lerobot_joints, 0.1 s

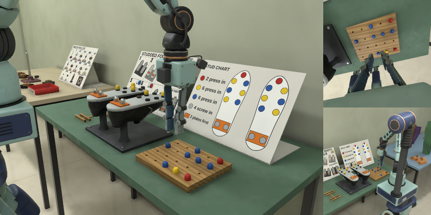R joints 49 32 24 110 -19 42 -17, 430 -225 129, 0 1 -100, 4 -100 -1, 27. Torso joints 379. Base. Camera -37 -772 404, 58 76 -30, 79 -61 0
{"j1.pos": 49.0, "j2.pos": 32.4, "j3.pos": 24.2, "j4.pos": 110.0, "j5.pos": -18.6, "j6.pos": 41.9, "j7.pos": -16.6, "grip.pos": 20, "t1.pos": 379.3, "forward.pos": 0.0, "left.pos": 0.0, "turn_left.pos": 0.0}

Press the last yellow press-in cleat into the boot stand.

{"j1.pos": 51.6, "j2.pos": 35.5, "j3.pos": 22.0, "j4.pos": 110.7, "j5.pos": -20.4, "j6.pos": 38.1, "j7.pos": -19.5, "grip.pos": 20, "t1.pos": 379.3, "forward.pos": 0.0, "left.pos": -0.1, "turn_left.pos": 0.0}
